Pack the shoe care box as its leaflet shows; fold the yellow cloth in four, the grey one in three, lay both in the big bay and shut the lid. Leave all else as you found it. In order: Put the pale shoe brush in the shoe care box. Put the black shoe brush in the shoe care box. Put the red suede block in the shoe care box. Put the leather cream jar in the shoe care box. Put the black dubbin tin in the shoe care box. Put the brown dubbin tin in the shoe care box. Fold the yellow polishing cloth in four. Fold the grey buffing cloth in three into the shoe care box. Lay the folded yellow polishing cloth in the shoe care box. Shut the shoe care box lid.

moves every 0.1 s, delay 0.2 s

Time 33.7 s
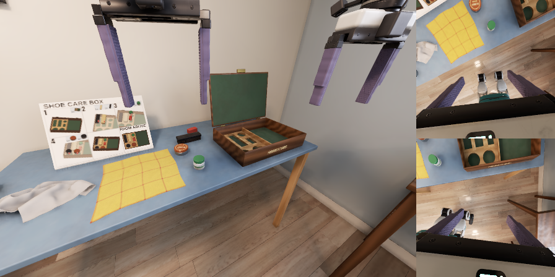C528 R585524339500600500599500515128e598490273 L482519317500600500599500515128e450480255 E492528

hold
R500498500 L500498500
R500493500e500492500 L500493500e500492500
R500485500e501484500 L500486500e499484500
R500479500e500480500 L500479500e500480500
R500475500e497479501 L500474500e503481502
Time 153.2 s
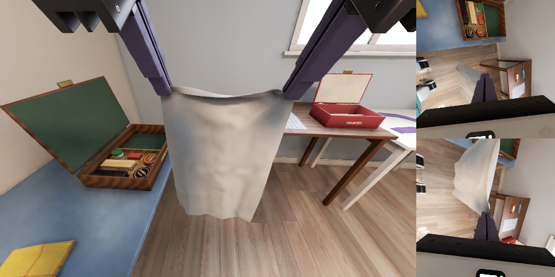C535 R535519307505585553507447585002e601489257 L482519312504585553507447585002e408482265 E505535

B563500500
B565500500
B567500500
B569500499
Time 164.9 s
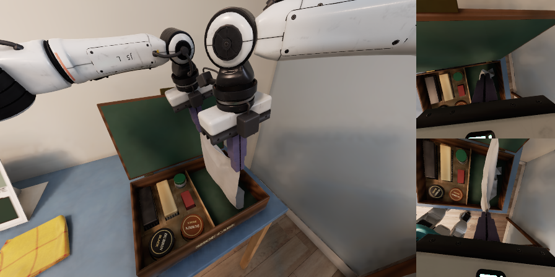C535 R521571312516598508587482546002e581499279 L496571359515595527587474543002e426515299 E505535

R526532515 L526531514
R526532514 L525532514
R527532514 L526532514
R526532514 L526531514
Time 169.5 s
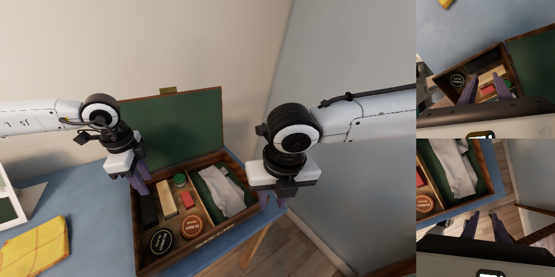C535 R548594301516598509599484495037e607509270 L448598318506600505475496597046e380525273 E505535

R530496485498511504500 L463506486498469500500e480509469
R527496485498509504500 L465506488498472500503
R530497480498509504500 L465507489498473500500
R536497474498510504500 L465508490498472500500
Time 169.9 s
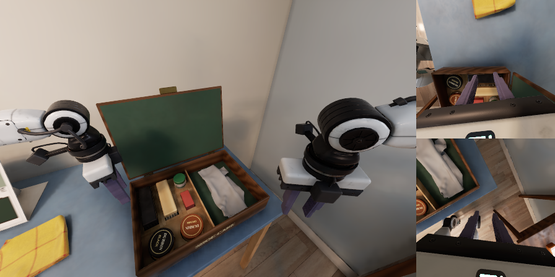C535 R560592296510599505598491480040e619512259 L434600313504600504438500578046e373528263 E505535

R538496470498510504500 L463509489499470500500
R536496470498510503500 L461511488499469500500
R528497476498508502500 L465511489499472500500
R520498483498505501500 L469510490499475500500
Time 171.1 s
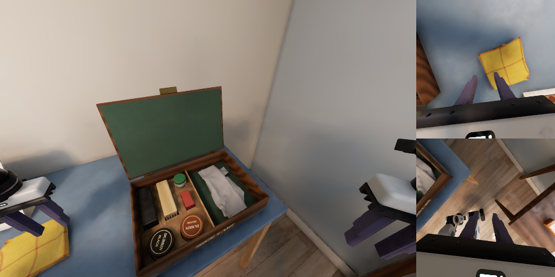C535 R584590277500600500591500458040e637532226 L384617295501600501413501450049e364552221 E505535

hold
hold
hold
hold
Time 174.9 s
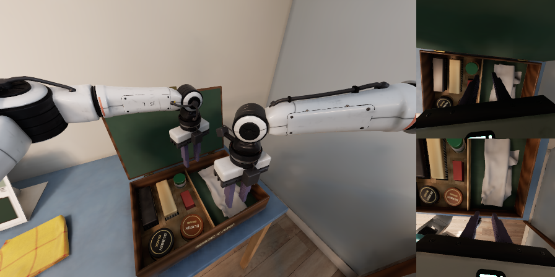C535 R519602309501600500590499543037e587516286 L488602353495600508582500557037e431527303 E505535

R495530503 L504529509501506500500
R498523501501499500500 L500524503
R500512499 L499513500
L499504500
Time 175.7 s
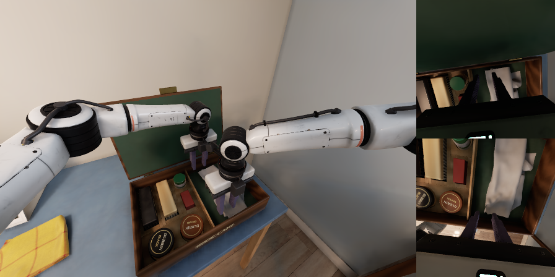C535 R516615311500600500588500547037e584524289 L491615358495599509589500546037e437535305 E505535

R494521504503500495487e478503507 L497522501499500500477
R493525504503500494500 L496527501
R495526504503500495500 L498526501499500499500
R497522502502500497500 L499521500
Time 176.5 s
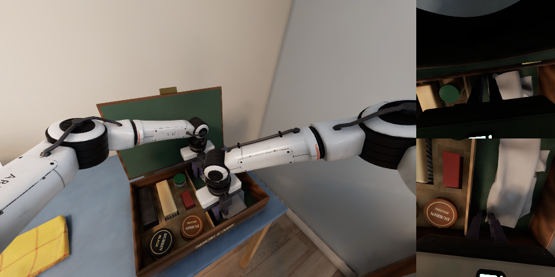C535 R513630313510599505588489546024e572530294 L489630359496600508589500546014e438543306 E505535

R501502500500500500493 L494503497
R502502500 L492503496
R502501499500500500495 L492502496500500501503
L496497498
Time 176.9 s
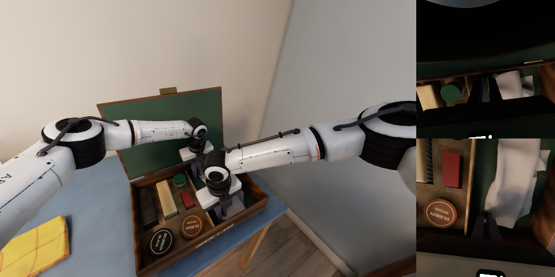C535 R513630313509599505588490546009e572530293 L488630358497600508589499546015e436543306 E505535

R501501499 L500491500499500500519
L505488503
L507489504
L505494502
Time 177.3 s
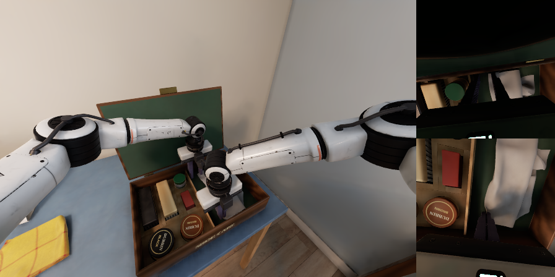C535 R513630312509599505588489546002e573530293 L488627358497600508589499546034e435541305 E505535

hold
hold
L501505500
L503511500
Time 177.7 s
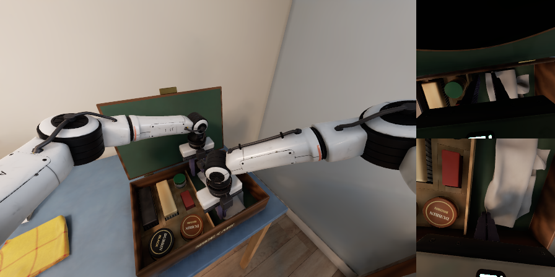C535 R513630312509599505588489546002e573530293 L489625358496600508589500546034e436541305 E505535

L503513499
L503511499
L502507500
L501504500500500500489
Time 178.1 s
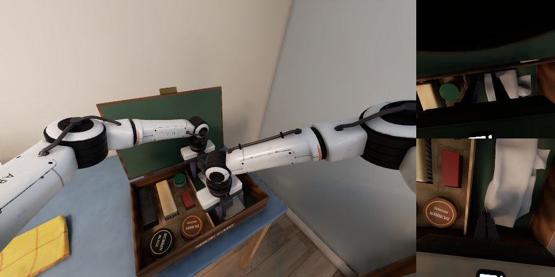C535 R513630312509599505588489546002e573530293 L490630358496600508589500546033e438543305 E505535

L500504500
L499504500500500501478
L499504501
L499504501499500501479
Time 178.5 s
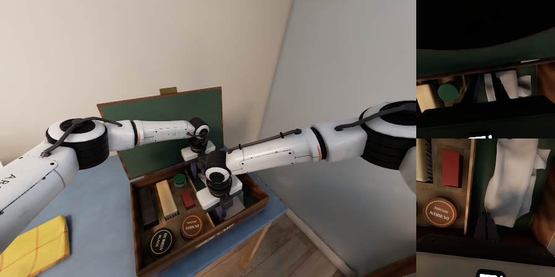C535 R513630312509599505588489546002e573530293 L491630358497600508589499546021e438543306 E505535

L498504500
L498504500
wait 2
R503491501 L500494501
R505480502 L502483502
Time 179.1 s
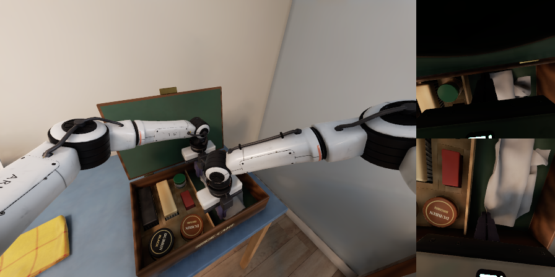C535 R513630312509599505588489546002e573530293 L491630359496600508589500546002e438544306 E505535

R506473503e508483495 L505474503
R506472503e508481494 L506471502
R505474502 L505473502
R505479502 L504479502
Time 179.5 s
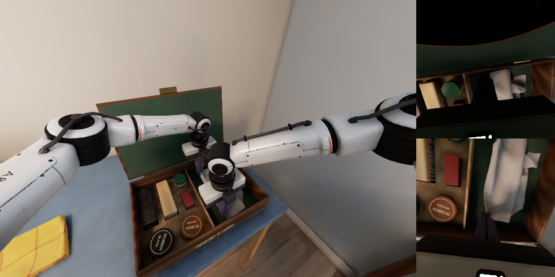C535 R516621313509599505588489546002e576523291 L492621360496600508589500546002e440539305 E505535

R503488501 L503488501
hold
L500500500
hold
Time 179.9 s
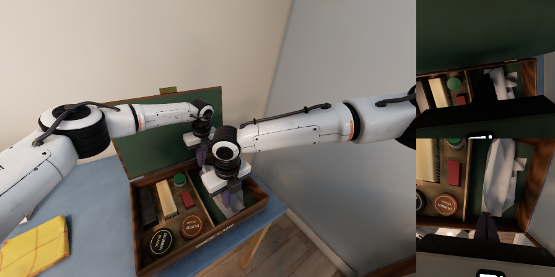C535 R517614314509599505588490546002e578520290 L493614360496600508589500546002e441536305 E505535

hold
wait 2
R504490502 L504490502502500498500
R509478504500500499500 L508478504504500497500
R512468506 L512468505505500496500e496481497
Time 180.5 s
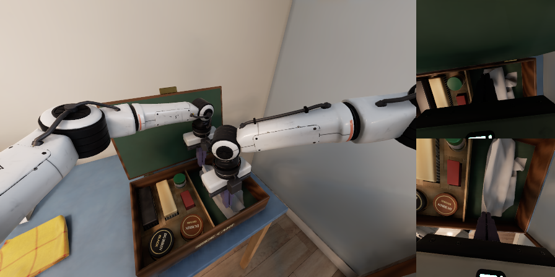C535 R517613314509599505588490546002e578520290 L494613360496600508589500546002e441536305 E505535

R515462507501500499500 L514462506506500494500e495478497
R516459507501500499500 L515459507507501494500
R516459507501500498500 L515458507507501494500
R515458507e508481488 L515457507506500494500
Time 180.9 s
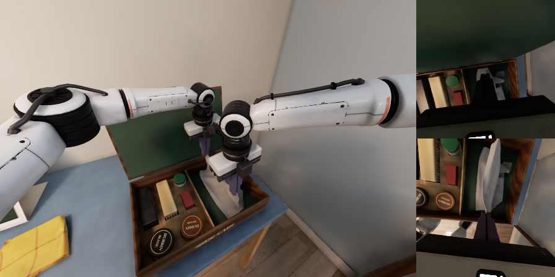C535 R524596317511599506588488546002e585512285 L500596363505598518588487545002e438526304 E505535

R513457506e507481487 L513457507505500494500
R512456505501500500500e507483487 L512457505504501495500
R511457504502500500500e507484487 L511456505504501495500
R510456504502500500500e505485488 L510456504503500495500
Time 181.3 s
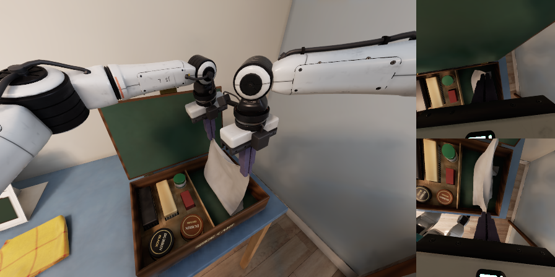C535 R530576320511599508588487546002e589504279 L506577366513596526587476543002e438519302 E505535

R510456504502500501500e504486489 L509456504503500495500
R509456504502500502500e504487488 L509456505503501495500
R509457504502500502500e503487488 L509456504503501495500
R509456504503500503500 L509456504503500495500
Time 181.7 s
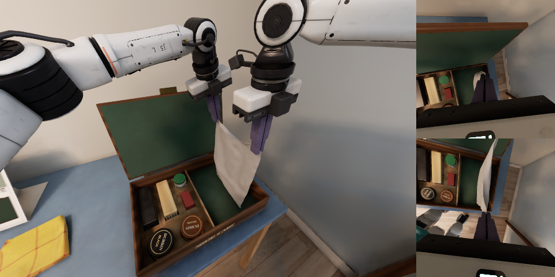C535 R535557321509599511588487546002e591498274 L510557368521593530585468541002e441512299 E505535

R508456504503500504500 L508456504503500495500
R508458503503499505500 L508457503503501495500
R507460503503499505500 L507460503503501495500
R506468503503500504500e500491491 L506468503502500496500
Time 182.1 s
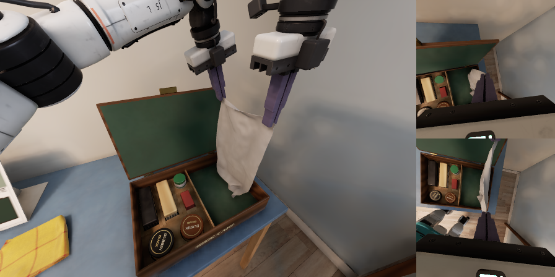C535 R538537323503599515588491546002e593494269 L514537369528590534583460539002e447505296 E505535

R503477502502500502500 L504477503502500497500
R502488501501500501500 L502488502
hold
hold
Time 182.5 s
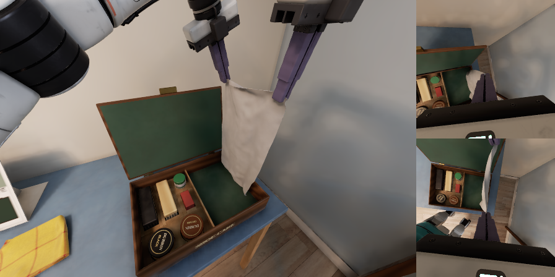C535 R540526324498598518588493546002e593491266 L516526370532588536581455537002e453502293 E505535

hold
L500500500
hold
hold
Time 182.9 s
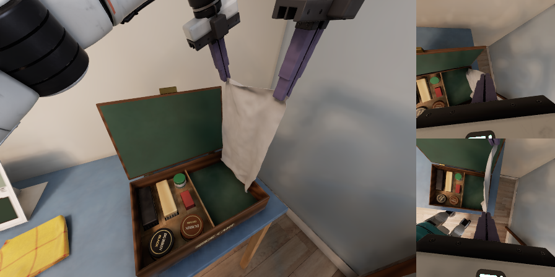C535 R540526324498598518589493546002e593491266 L516526370532588536581455538002e453502293 E505535

hold
hold
hold
hold
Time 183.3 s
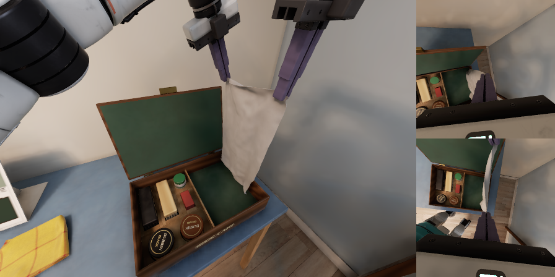C535 R540526324498598518589493546002e593491266 L516526370532588536581455538002e453502293 E505535

hold
hold
hold
hold
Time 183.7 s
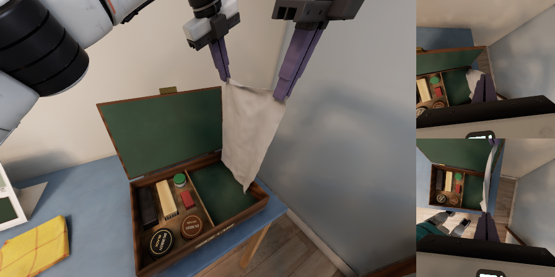C535 R540526324498598518589493546002e593491266 L516526370532588536581455538002e453502293 E505535

hold
hold
hold
hold
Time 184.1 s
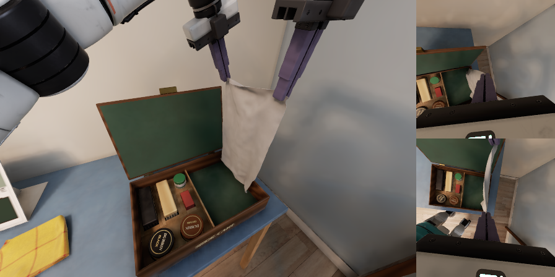C535 R540526324498598518589493546002e593491266 L516526370532588536581455538002e453502293 E505535

hold
hold
hold
hold
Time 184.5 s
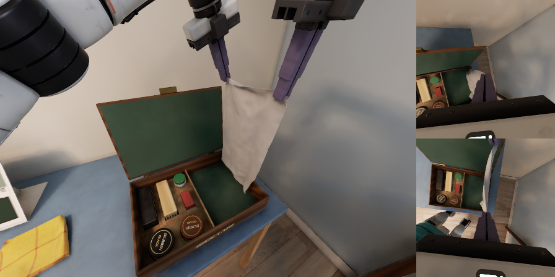C535 R540526324498598518589493546002e593491266 L516526370532588536581455538002e453502293 E505535

hold
hold
R504508502499500499500 L504508502500500499500
R508517504497500497500 L508516505501500498500
R511522506496501497500 L510521507502500497500
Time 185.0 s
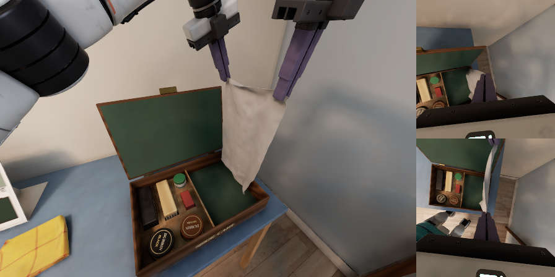C535 R541528324499598518588493546002e593491267 L516528370533587536581454538002e452503294 E505535

R509523504496501496500 L508522505501500497500
R500520499496500494500 L500519500498501499500
R490516494496500493500 L491517495494501501500
R484513491497501492500e482494505 L483514492492501502500
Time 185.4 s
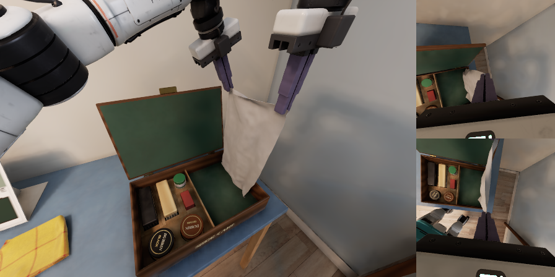C535 R544536325504599512588491546002e594494269 L519536372535586537579452537002e448506296 E505535

R482511490498501493500 L480512490492502502500
R480509490499500496500 L479511488492501502500
R479510489 L478511488492501503500
R478511488 L477512488493501503500
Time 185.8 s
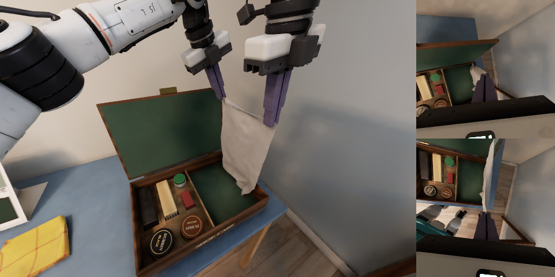C535 R537542322515599508587483546002e587493272 L512542369534590526581458540002e444509298 E505535

R478513488 L478515488494501502500
R478520489 L478521488496501501500
R478526489e491503505 L479527489498500501500
R480529490e491503505 L481529490
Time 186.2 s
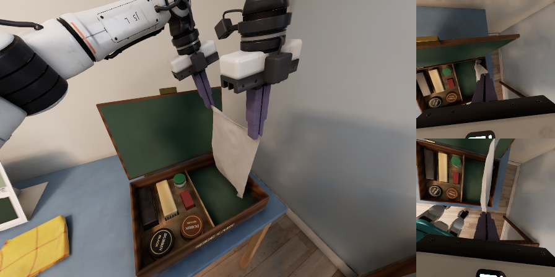C535 R526549316515598508587483546002e581494275 L501550363531594517583465543002e432512299 E505535

R482529490 L483528491499500500500
R486524492 L486522493
R490517495 L490516495
R495509497 L495508497
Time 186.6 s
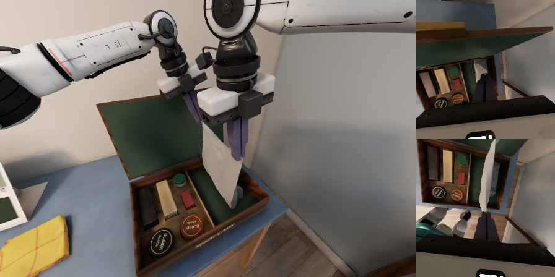C535 R518562312516598508587482546002e577495277 L493562359530594516583465544002e419518298 E505535

hold
hold
R500500500 L500500500
hold
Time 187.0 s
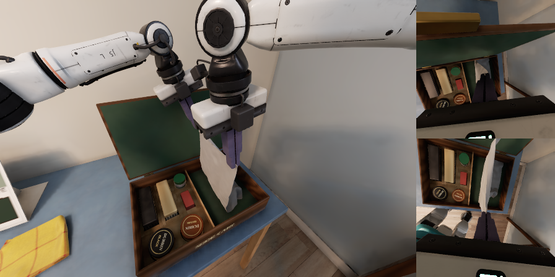C535 R517564311515599508587483546002e576496278 L492564358530594516583466544002e417519298 E505535

hold
hold
hold
hold
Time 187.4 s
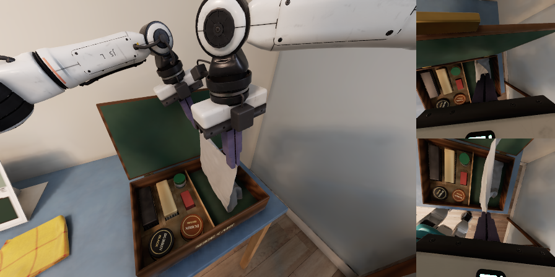C535 R517564311515599508587483546002e577496278 L492564358530594516583466544002e417519298 E505535

hold
hold
hold
hold
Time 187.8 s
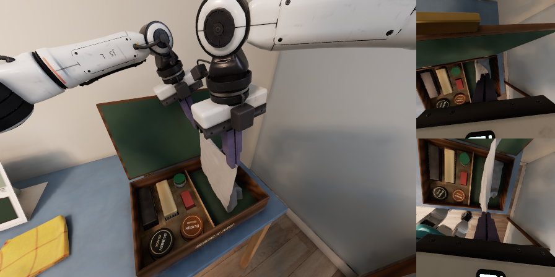C535 R517564311515599508587483546002e577496278 L492564358530594516583466544002e417519298 E505535

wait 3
R508502508 L507504507505499503500
R516505515 L515510514510498505500e512493501
R523514518 L521517516511498506500e518496504
R526523518 L524522517508498504500
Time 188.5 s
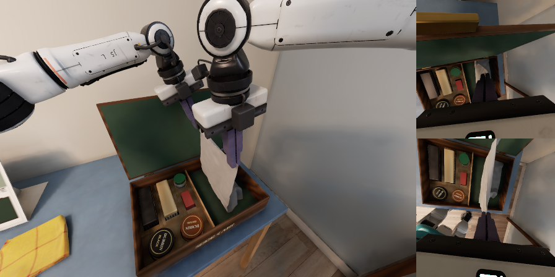C535 R518564312515598508587483546002e578497278 L493565359529594519583466543002e419519299 E505535

R527528516 L525528516504499502500
R526531514e517513502 L524531514
R526532513 L524531513
R525532513 L524531512
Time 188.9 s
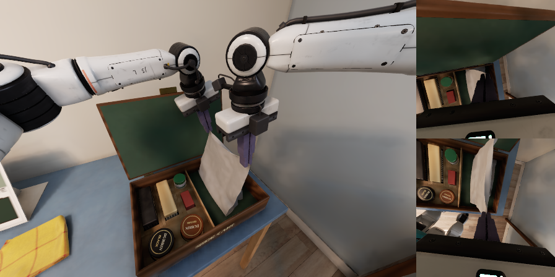C535 R530575321515599508587483546002e587504280 L504576367522593530585467541002e431522302 E505535

R526533513 L524531513
R525533513 L524531513
R519533510e509515502 L524531512
R509533505e503513504 L520532510500500500500
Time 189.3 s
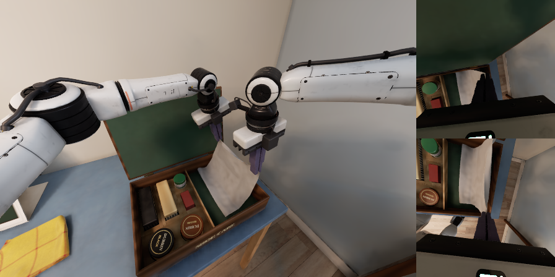C535 R542590327515599508587483546002e594512281 L515590373522593530585467541002e445530304 E505535

R492531496e494511508 L501532501495500502500
R477528488 L483531492490501503500
R470526485501500499500 L473529487488501503500
R470526485501500498500 L470528486489501502500
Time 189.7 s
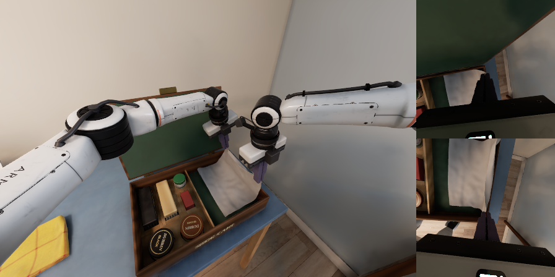C535 R542604327515599508587483546002e592517284 L519605375520595525586471543002e453538304 E505535

R474526486503500495500 L473526486495500499500
R477525487505500492500 L476524487501500496500
R478524488505500490500e454507512 L478523488506500493500
R480523490506500489500 L480522490509500491500
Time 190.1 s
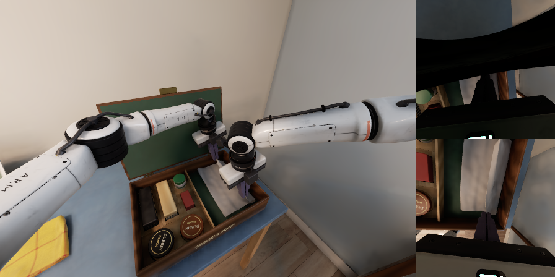C535 R530616321521597511586476545002e578521290 L507617369520597514586476545002e439543305 E505535

R483520491505500491500 L484518491508500491500
R487514493504500493500 L489512492506500493500
R494507497 L495506496503500496500
hold
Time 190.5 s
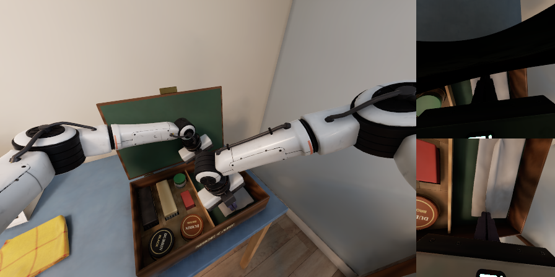C535 R522625316536592518581460542002e560525293 L499626365531591526582460541002e419547302 E505535

hold
R500500500 L500500500
hold
R499500499500500500507 L499500500
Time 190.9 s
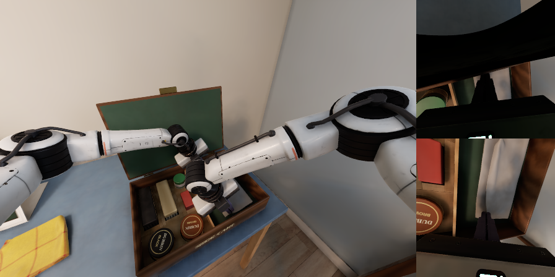C535 R521627316537591520580458542002e559526293 L498627364534590527581458540002e417548302 E505535

R495500497 L495500498
R491500495500500499526 L490500495500500500519
R488499494 L489499494
R486496493500500500507 L489499494500500500531
